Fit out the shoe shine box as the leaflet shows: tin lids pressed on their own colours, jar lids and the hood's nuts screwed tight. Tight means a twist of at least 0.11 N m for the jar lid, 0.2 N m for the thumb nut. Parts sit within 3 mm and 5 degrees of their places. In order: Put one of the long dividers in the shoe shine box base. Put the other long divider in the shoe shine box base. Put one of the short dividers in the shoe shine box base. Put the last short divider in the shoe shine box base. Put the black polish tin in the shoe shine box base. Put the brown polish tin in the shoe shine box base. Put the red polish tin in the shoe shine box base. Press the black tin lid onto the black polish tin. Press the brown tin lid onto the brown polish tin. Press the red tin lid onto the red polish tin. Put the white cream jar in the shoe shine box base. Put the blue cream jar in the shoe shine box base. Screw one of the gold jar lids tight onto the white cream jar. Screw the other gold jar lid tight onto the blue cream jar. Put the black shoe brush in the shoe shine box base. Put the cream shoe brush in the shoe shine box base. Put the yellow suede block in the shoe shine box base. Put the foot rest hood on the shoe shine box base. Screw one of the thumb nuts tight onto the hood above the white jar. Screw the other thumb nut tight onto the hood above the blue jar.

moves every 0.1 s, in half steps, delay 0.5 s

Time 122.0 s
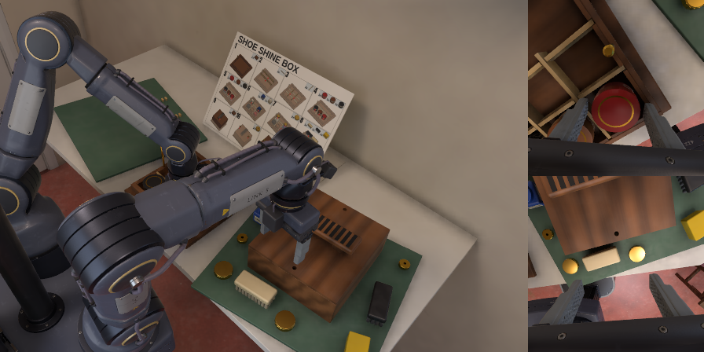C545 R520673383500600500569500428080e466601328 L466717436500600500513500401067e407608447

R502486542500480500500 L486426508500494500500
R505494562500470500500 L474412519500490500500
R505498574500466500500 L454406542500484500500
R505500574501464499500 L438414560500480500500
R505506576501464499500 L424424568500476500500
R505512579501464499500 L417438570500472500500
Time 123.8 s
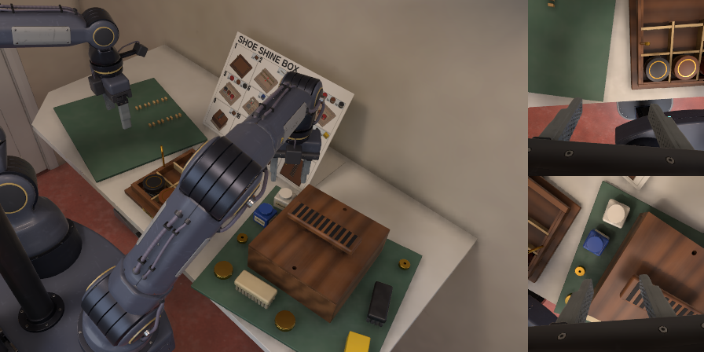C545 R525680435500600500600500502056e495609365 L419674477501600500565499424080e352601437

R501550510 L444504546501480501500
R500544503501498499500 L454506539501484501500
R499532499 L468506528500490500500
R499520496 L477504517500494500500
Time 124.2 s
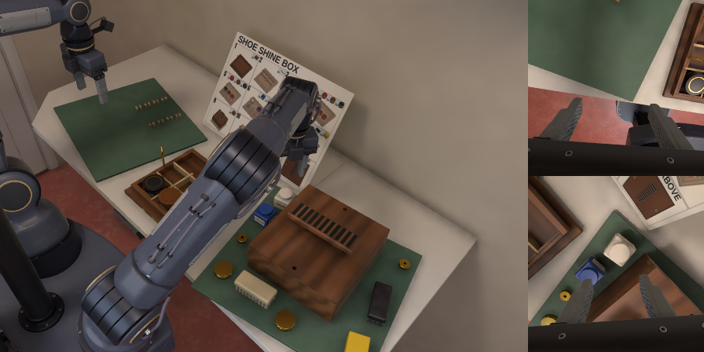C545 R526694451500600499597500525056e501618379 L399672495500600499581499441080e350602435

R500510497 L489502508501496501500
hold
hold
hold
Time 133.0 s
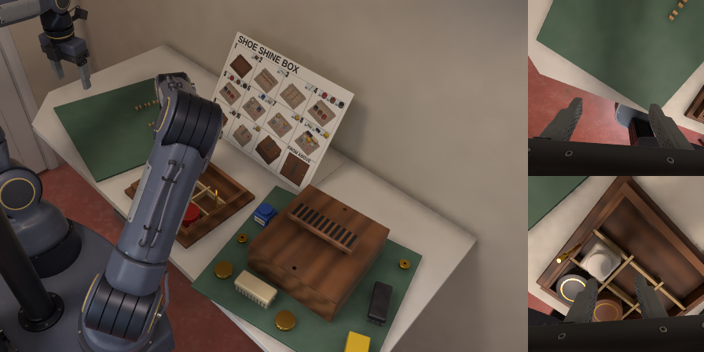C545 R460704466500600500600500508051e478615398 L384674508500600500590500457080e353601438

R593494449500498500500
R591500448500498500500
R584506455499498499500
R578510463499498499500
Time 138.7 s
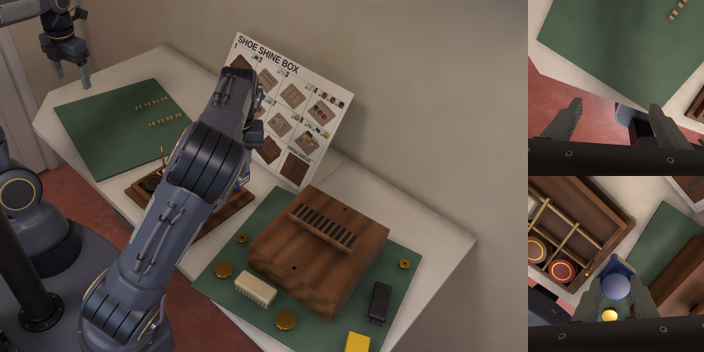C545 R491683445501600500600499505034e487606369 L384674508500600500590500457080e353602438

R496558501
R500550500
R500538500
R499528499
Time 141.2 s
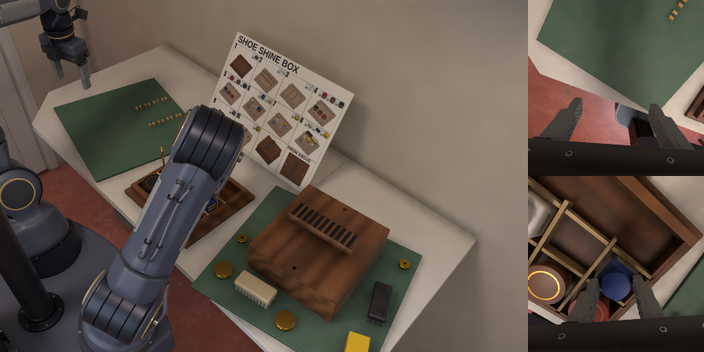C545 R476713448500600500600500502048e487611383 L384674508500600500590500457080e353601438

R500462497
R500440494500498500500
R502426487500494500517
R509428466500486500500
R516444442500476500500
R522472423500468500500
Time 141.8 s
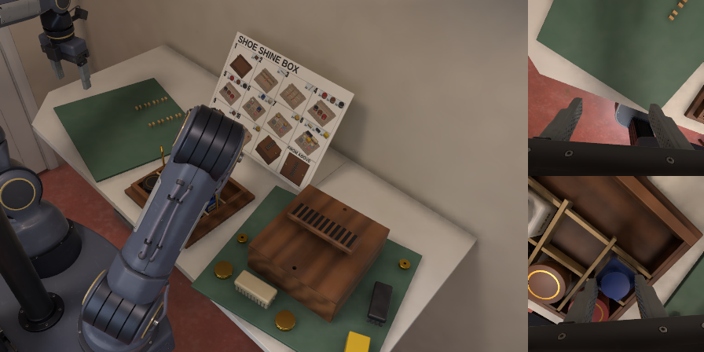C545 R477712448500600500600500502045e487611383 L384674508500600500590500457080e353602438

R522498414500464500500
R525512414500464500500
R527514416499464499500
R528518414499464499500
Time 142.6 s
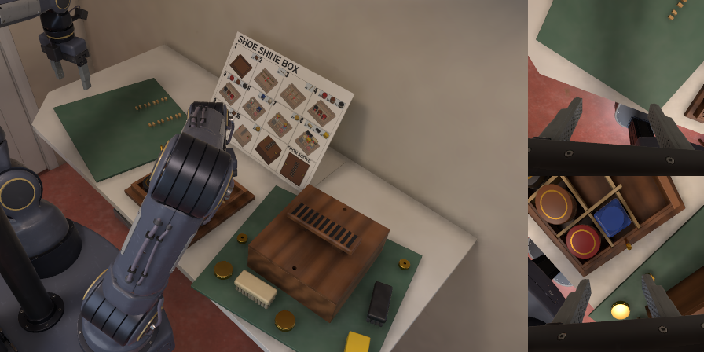C545 R482695428500600501594500533062e484603356 L384674508500600500590500457080e353602438

R510542459500482500500
R509544475500490500500
R504540487500496500500
R500532494
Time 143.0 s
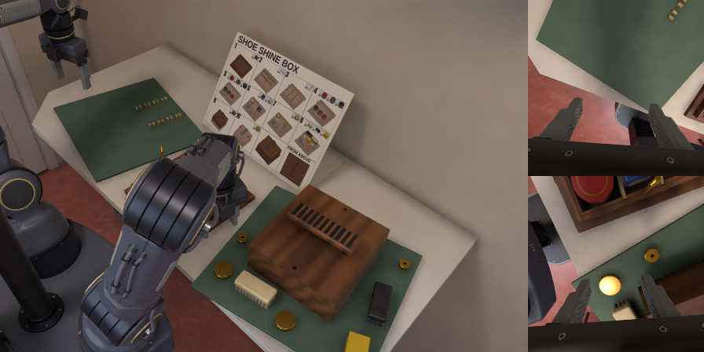C545 R488701410500600501582499557062e479602343 L384674508500600500590500457080e353601438

R500520497
R499510499
hold
hold
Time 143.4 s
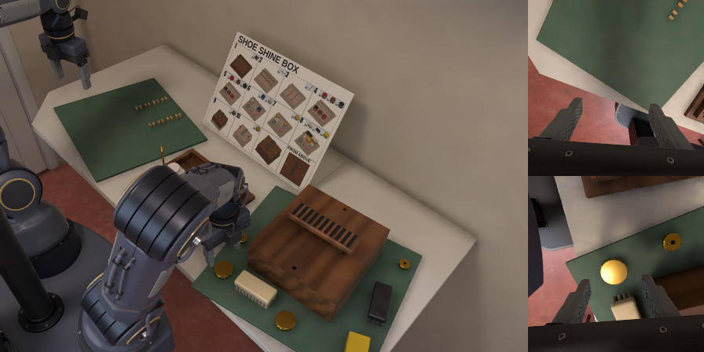C545 R491710401500600501574499568062e479602341 L384674508500600500590500457080e353601438

R499508496
R499516493499500499500
R499518493
R497516497
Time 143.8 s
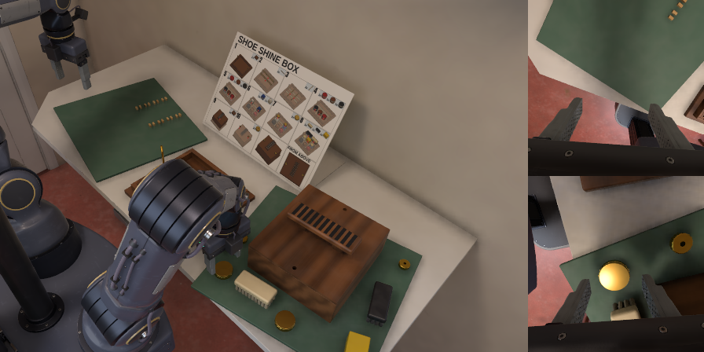C545 R491715400500600501573499568062e482603344 L384674508500600500590500457080e353601438

R499516499
R500518497
R499516496
R500512497
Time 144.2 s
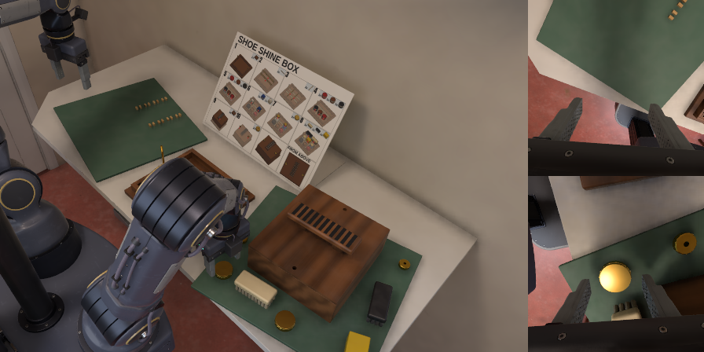C545 R491717400500600500573499568062e483603345 L384674508500600500590500457080e353602438

R499506499
hold
hold
R500498497500500500460
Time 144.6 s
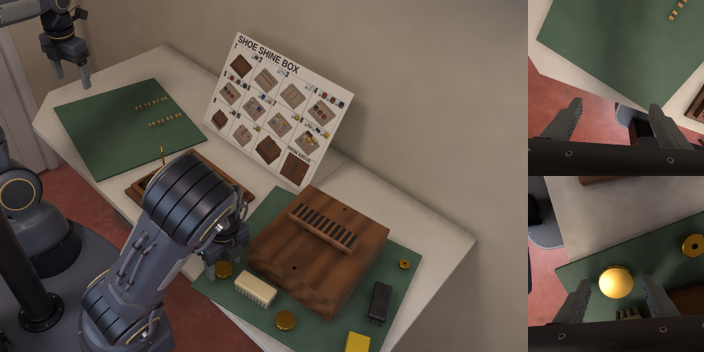C545 R491721400501600500573500568062e485604348 L384674508500600500590500457080e353601438

R500498497500500500460
R499498499500500500460
hold
R499500499500500500460
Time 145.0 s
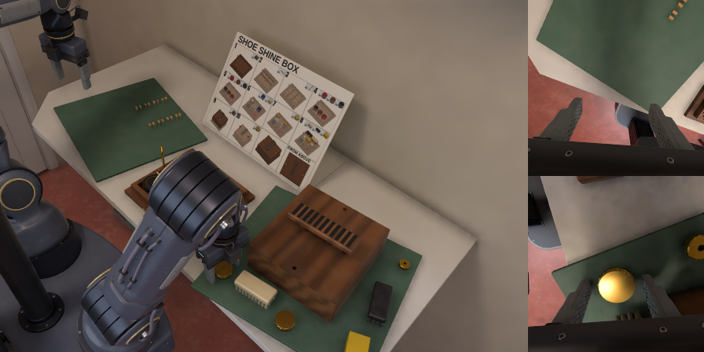C545 R491723399501600500573500568062e486604350 L384674508500600500590500457080e353601438

R499500499500500500460
R499500499500500500490
R499500499500500500490
R500500497501500501490
hold
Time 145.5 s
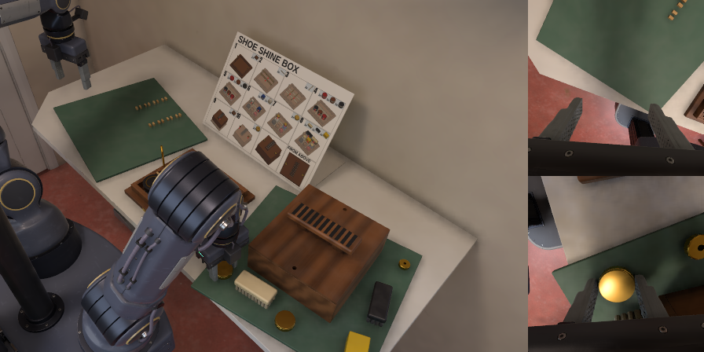C545 R491723399501600500573500568042e486604350 L384674508500600500590500457080e353601438

R499500499500500500500
R499500499
hold
hold
R499482499
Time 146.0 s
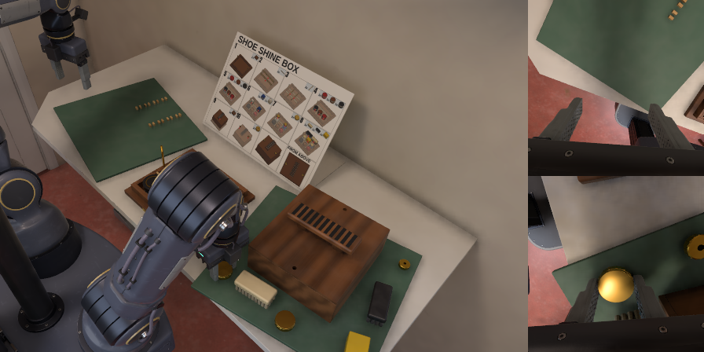C545 R491723399500600500573500568042e486604349 L384674508500600500590500457080e353601438

R497464503500494500500
R487448518500480500500
R477442536500464500500
R471444553500448500500
R467452563500438500500
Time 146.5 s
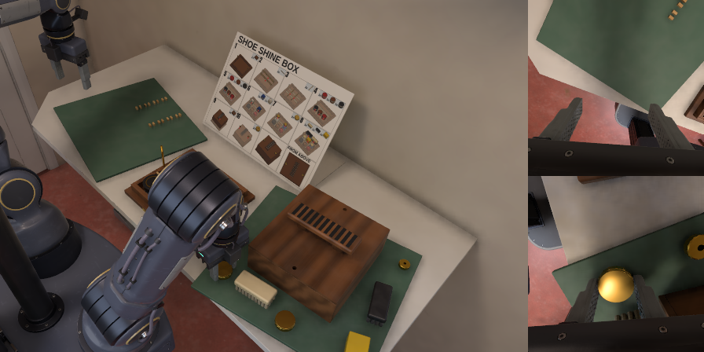C545 R491723399500600500573500568042e486604349 L384674508500600500590500457080e353601438

R464460566500434500500
R465470562500436500500
R465474565501434501500
R462478567501434501500e529514553
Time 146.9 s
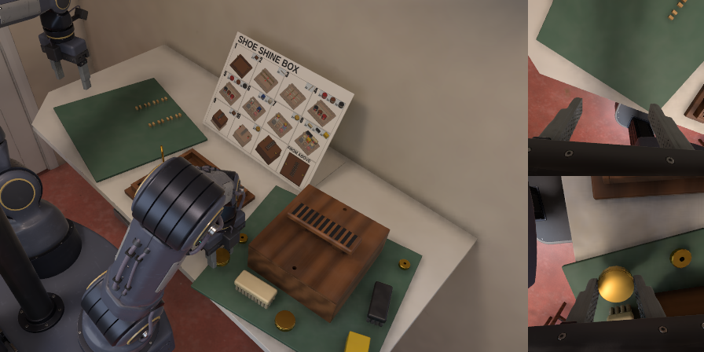C545 R488711405501600500559499581042e482603346 L384674508500600500590500457080e353602438

R462482567500434500500
R465488565500434500500
R462488565501432501500
R462486562503434500500
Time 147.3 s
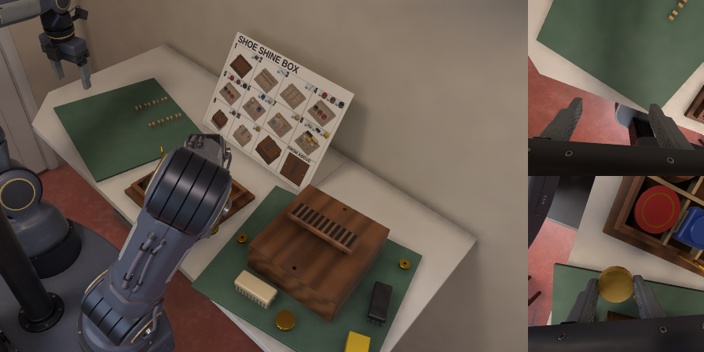C545 R481704418501600500518500598042e485604352 L384674508500600500590500457080e353602438

R462486562501436499500
R462488562500436500500
R462494565500434500500
R462498565501434501500
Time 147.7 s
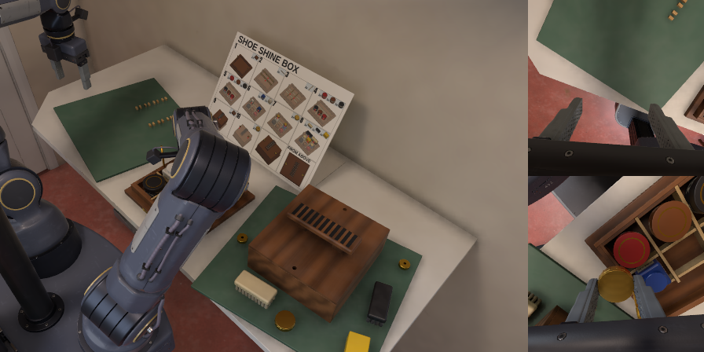C545 R472700435500600500461500592042e492608369 L384674508500600500590500457080e353601438

R462500565503434500500
R467500560501438499500
R467502555500442500500
R470506546501452501500
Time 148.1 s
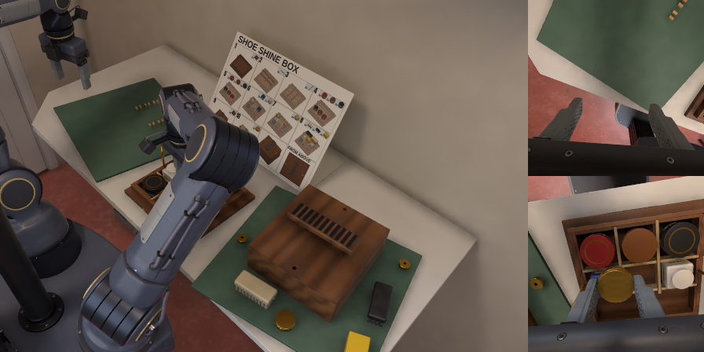C545 R464697448500600500426500567042e493613380 L384674508500600500590500457080e353601438

R481512532503466500500
R487518521501476499500
R494522508
R499520501
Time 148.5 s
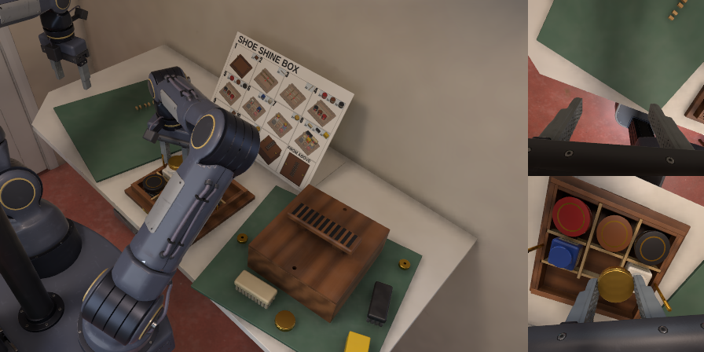C545 R457697462500600500403500524042e492620395 L384674508500600500590500457080e353601438

R501510499501500501500
hold
hold
hold
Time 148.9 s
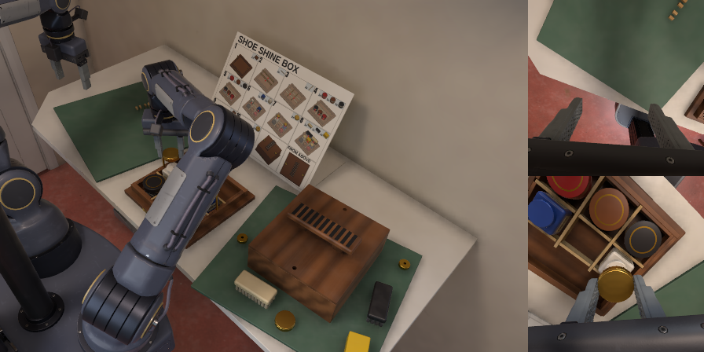C545 R451700470500600500400500495042e490626404 L384674508500600500590500457080e353601438

R503510494506500500500
R504522490514500500500
R503526492517500500500
R500520494517500500500
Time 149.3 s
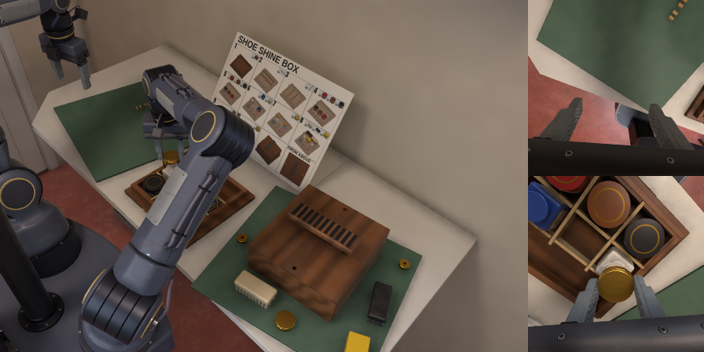C545 R451703471500600500400500494042e490627405 L384674508500600500590500457080e353601438

R503516497513500502500
R503510497
R501506499
R501506499
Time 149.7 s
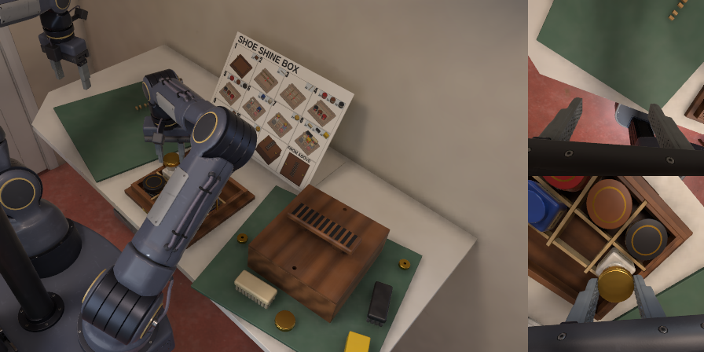C545 R452705470500600505400500494042e492626403 L384674508500600500590500457080e353601438

R501504504
R501502507499500499500
R501504504487500498500
R500504497476500498500
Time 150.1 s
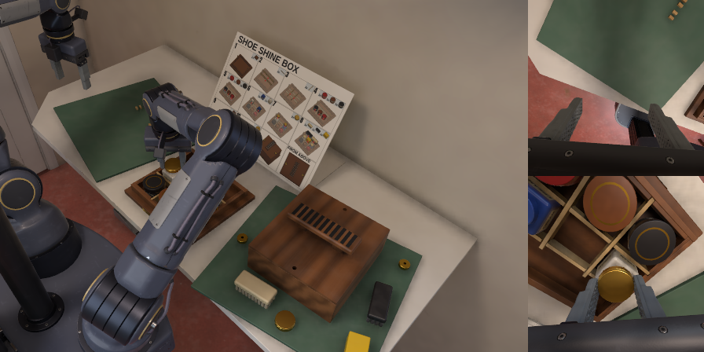C545 R452709470499599514400500494042e494625400 L384674508500600500590500457080e353601438

R500506494480500500500
R500508494492500500500
R500506494
R500506494499500499500
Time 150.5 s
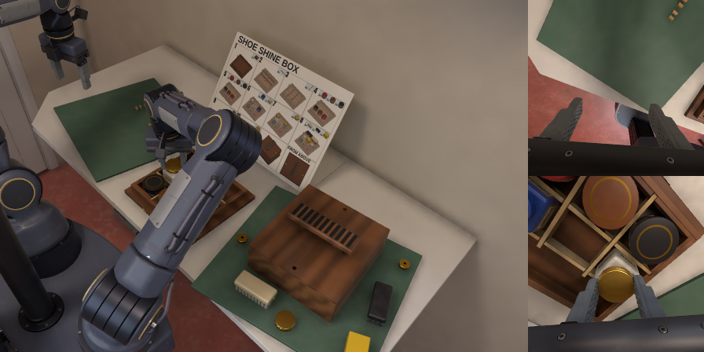C545 R452711471499599513400500494042e493627402 L384674508500600500590500457080e353601438

hold
hold
R502504490499516499504
R503504489499536499500
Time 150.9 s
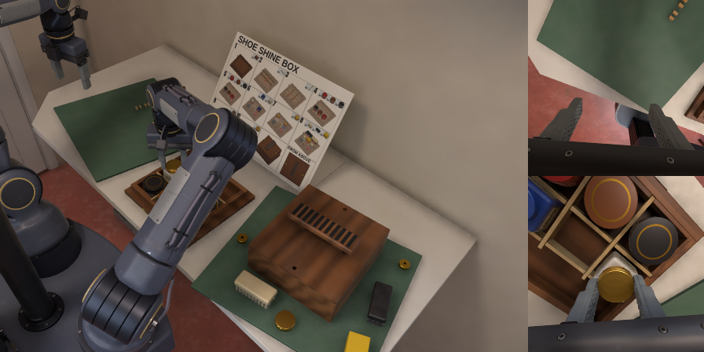C545 R452711472499600501400500494042e492630407 L384674508500600500590500457080e353601438

R502504490500568500500
R503504492499598499500
R502504490499614499500
R500504492499616499500
R500504492499616499500
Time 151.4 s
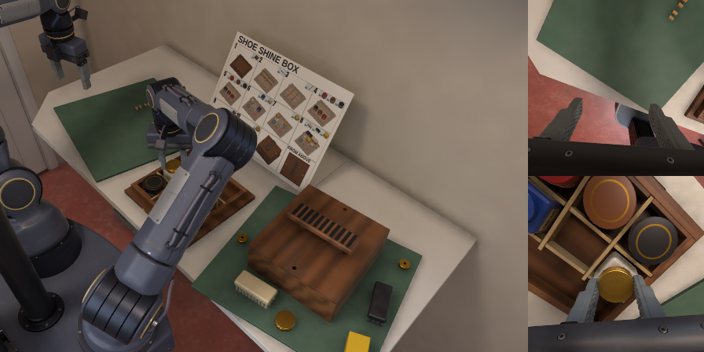C545 R453711471500600500400500499042e491630407 L384674508500600500590500457080e353601438

R500504494500616500500
R500504494500614500500
R500504494499614499500
R500504494499618499500
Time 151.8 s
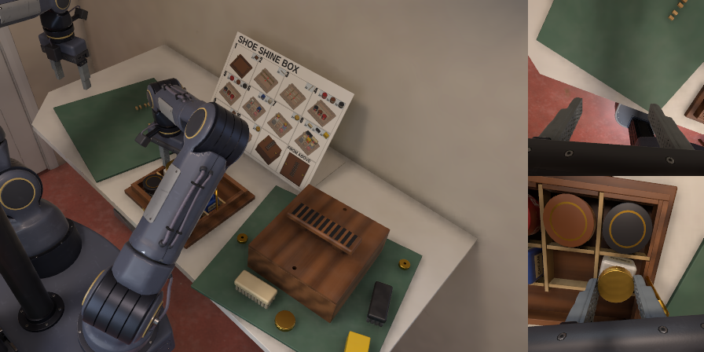C545 R453712471500600500420500560042e487625405 L384674508500600500590500457080e353601438

R500504494500618500500
R500504494500614500500
R499504496500614500500
R499504496500614500500
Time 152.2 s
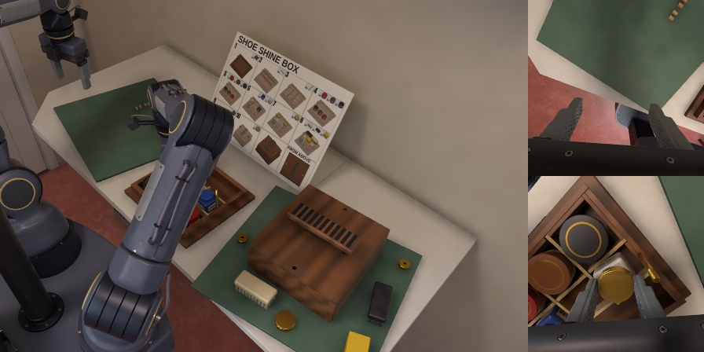C545 R453712470500600501493499600042e481621404 L384674508500600500590500457080e353601438

R499504496500614500500
R499504496500616500500
R499504496500614500500
R499504496500614500500
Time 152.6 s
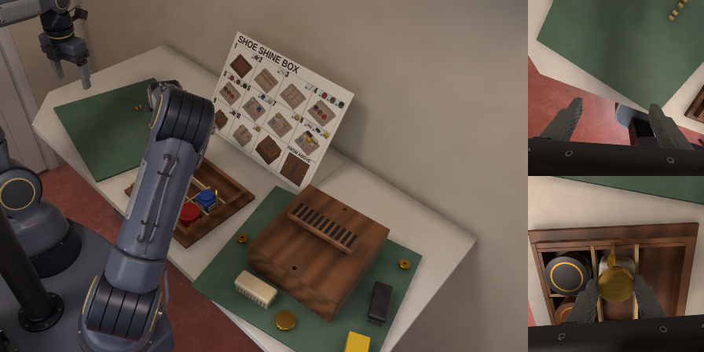C545 R453712470500600500572499569042e473617403 L384674508500600500590500457080e353601438

R499504496500618500500
R497504497500616500500
R497504497500614500500
R497504497501614499500
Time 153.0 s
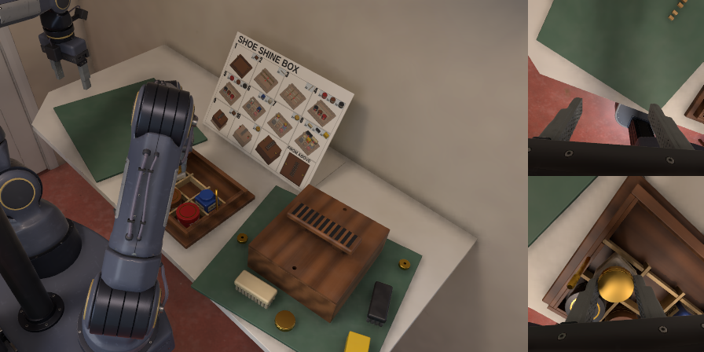C545 R453712470501600500599499490042e465614403 L384674508500600500590500457080e353601438

R499504496501608499514
R500504497501566501511
hold
R499504496500504500500
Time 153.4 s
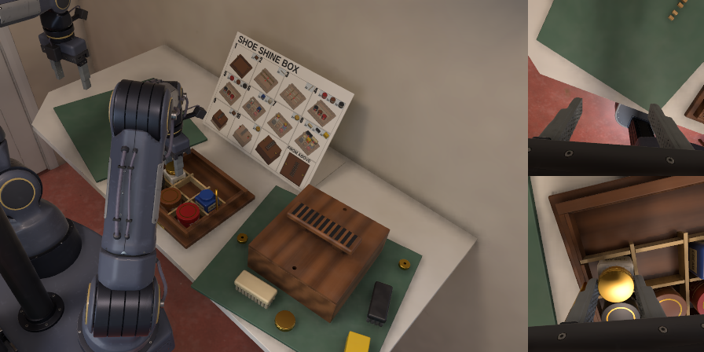C545 R452712470500600499557499418042e457613403 L384674508500600500590500457080e353601438

hold
hold
hold
hold
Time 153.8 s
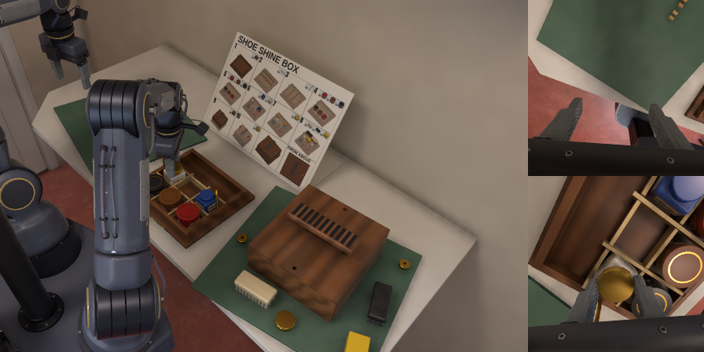C545 R452712470500600500489500401042e449613403 L384674508500600500590500457080e353601438

hold
hold
hold
hold
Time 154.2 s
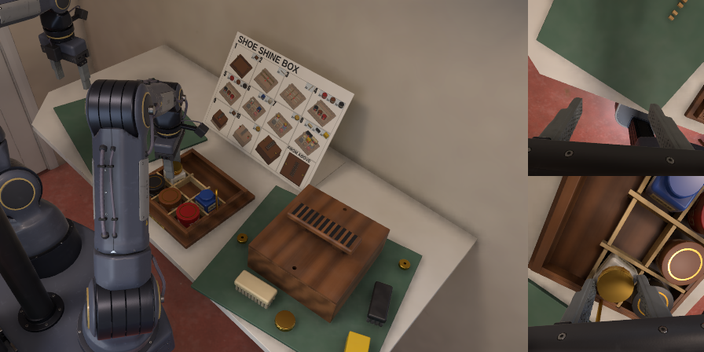C545 R452713470500600499488499401053e449613403 L384674508500600500590500457080e353601438

hold
R503498497
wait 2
R500500497
R500496497
R500482497500490500500
R501468496500472500500
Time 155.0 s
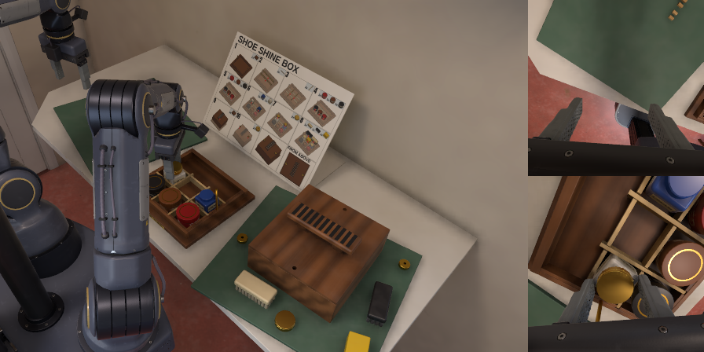C545 R452713470500600499488499401053e449613403 L384674508500600500590500457080e353601438

R503470492500440500500
R507476490500410500500
R507486490500398500500
R507494493500396500500
R503500494500396500500
R500498497500394500500
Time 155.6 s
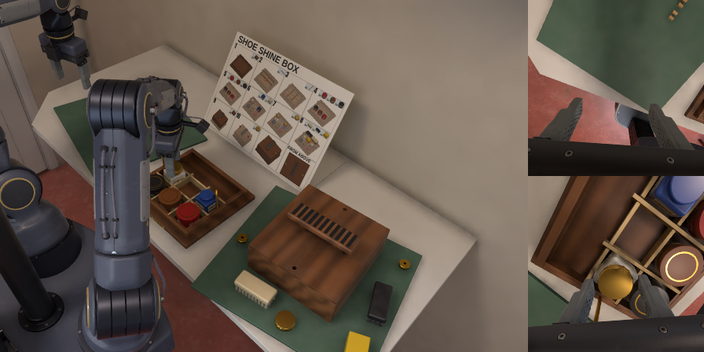C545 R453709470500600499497499400053e450612402 L384674508500600500590500457080e353601438

R501498499500392500500
R501498499500394500500
R500498497500396500500
R500498497500396500500
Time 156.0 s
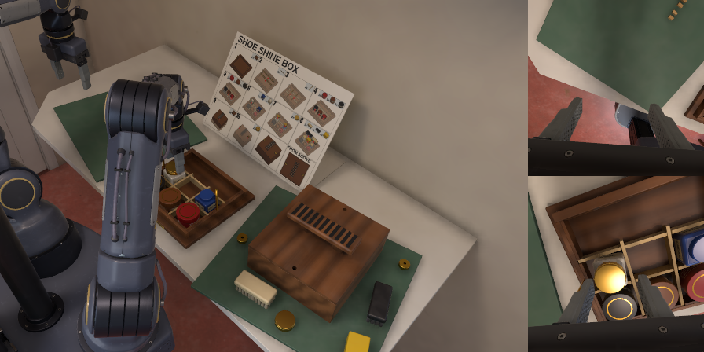C545 R454706468501600500564499424053e459611399 L384674508500600500590500457080e353601438

R500500497500394500500
R499500499500394500500
R500498497500394500500
R500498497500394500500
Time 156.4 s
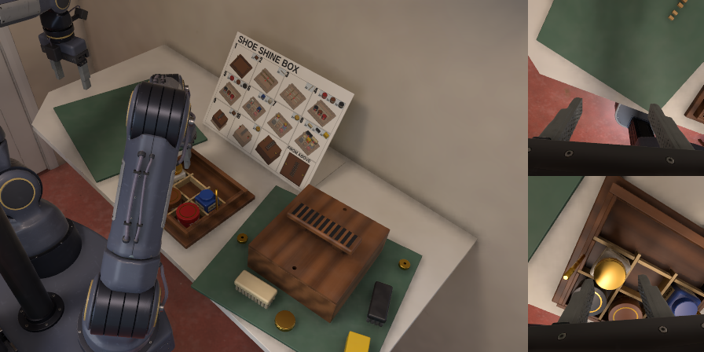C545 R454706469501600500600499493053e466612399 L384674508500600500590500457080e353601438

R500500497500396500500
R499500499500398500500
R501498499500396500500
R503498497500394500500
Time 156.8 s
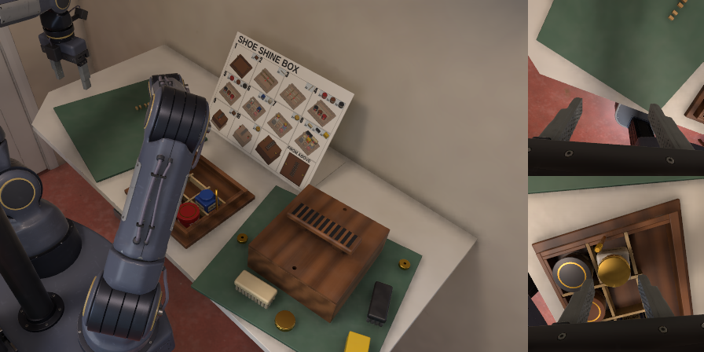C545 R454706469500600500575499567053e473614400 L384674508500600500590500457080e353601438

R500498497500396500500
R499500499500394500500
R496500501500394500500
R494502503500398500500
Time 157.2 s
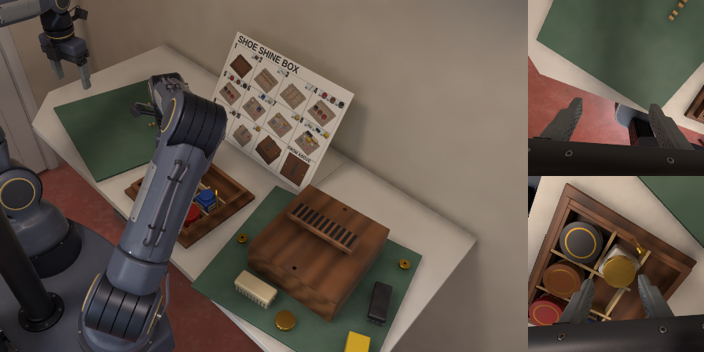C545 R454706469500600500504500600053e480618401 L384674508500600500590500457080e353601438

R494516503500418500500
R497530503501440501500
R499530499501462501500
R499520496500482500494
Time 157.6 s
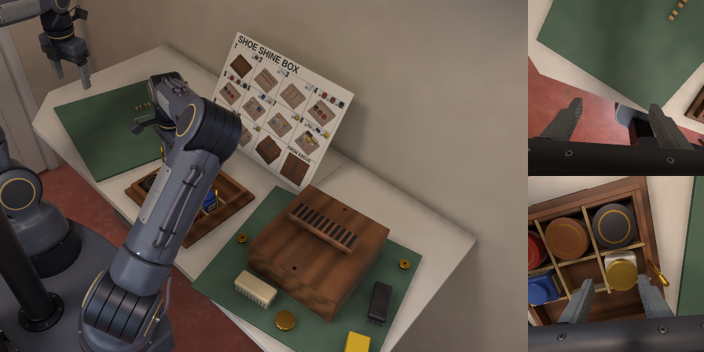C545 R454706469500600500431500572053e486622402 L384674508500600500590500457080e353601438

R499510496500492500500
hold
hold
R500498497500500500494
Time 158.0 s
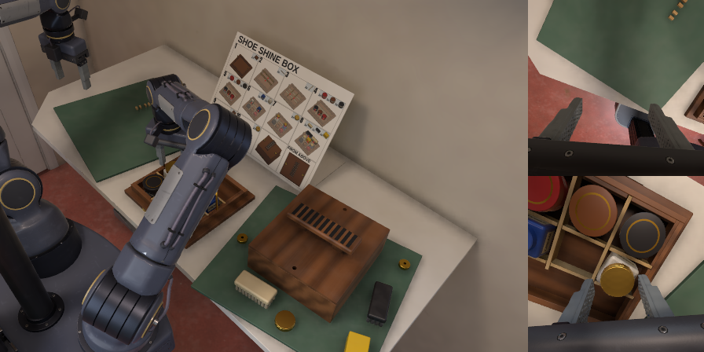C545 R453710470500600500402500517053e490627405 L384674508500600500590500457080e353601438

R500498497500500500494
R500498497501502499494
hold
R500498497500500500494
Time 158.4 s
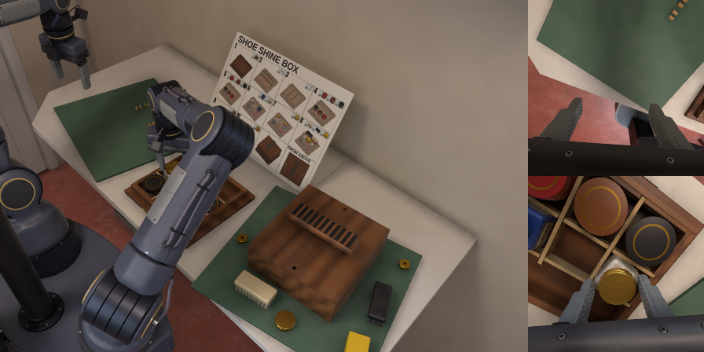C545 R453713470500600500400500508047e490628406 L384674508500600500590500457080e353601438

hold
hold
R500498497500516500500
R500498497500536500500
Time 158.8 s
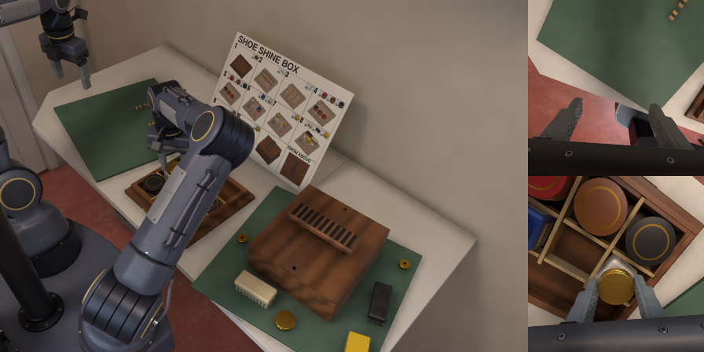C545 R453713470500600500400500509042e490628406 L384674508500600500590500457080e353601438

R500496497501568499500
R501496499501596499500
R501498499500606500500e480484497
R500498497500608500500
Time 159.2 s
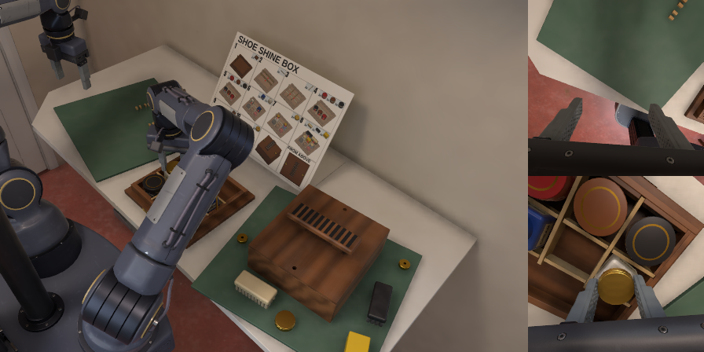C545 R453713470500600500400500509042e490628406 L384674508500600500590500457080e353601438

R500496497501612499500
R500496497501612499500
R501498499500612500500
R503500497500610500500
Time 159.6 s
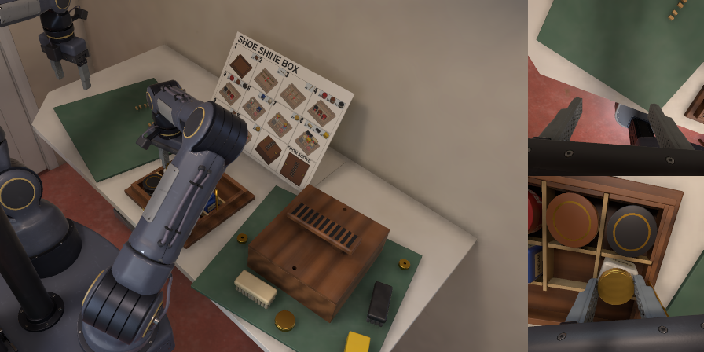C545 R453712470500600500417500555042e487625405 L384674508500600500590500457080e353601438

R501498496501612499500
R500498497501610499500
R500498497500608500500
R503498497500612500500
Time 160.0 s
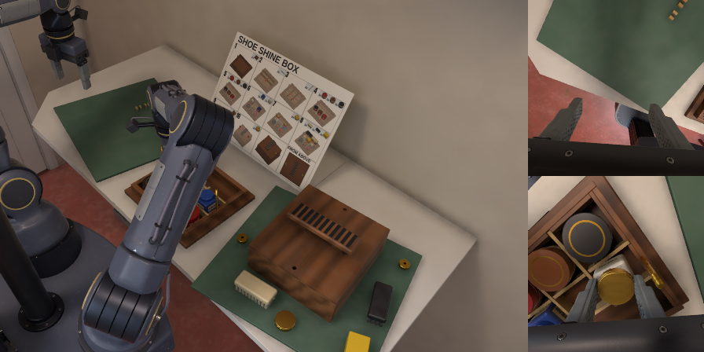C545 R453712470500600500485500599042e481621404 L384674508500600500590500457080e353601438

R501498496500610500500
R501498496500610500500
R501498496500610500500
R501498496500610500500
